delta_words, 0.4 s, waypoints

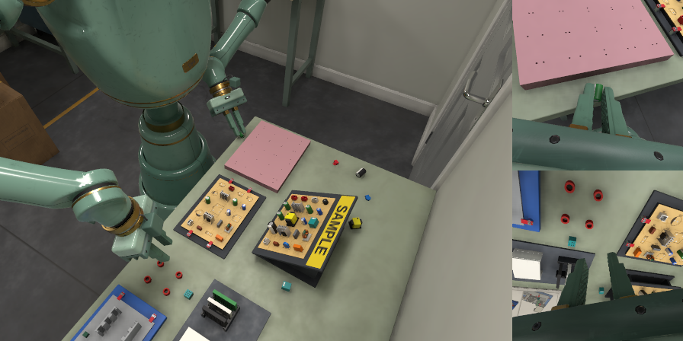R -181 662 314, 34 94 0, 1 0 100, 26. L -41 769 763, 42 64 -64, -84 0 -54, 11. Base. Camera 1585, 1 79 62, 100 -1 0

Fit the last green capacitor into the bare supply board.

R right 0 L up 37 near 2 ccw 1 tipleft 1 close 3 B500500500
